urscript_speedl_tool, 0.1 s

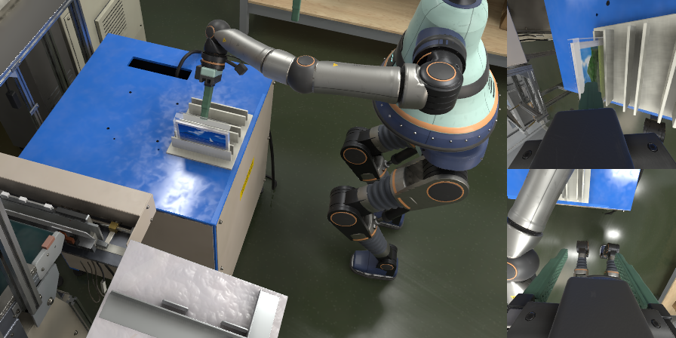R 141 759 1060, 0 100 0, 28 0 96, 80. L -98 1045 944, -17 82 -54, 23 57 79, 0. Camera 1172, 3 81 59, 100 -4 0

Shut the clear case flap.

speedl(in_tool([0.000, 0.000, 0.000, 0.00, 0.00, 0.00]), a=5) # right
rq_move(0) # right
speedl(in_tool([0.000, -0.016, -0.010, -0.18, -0.01, 0.00]), a=5) # left
rq_move(255) # left
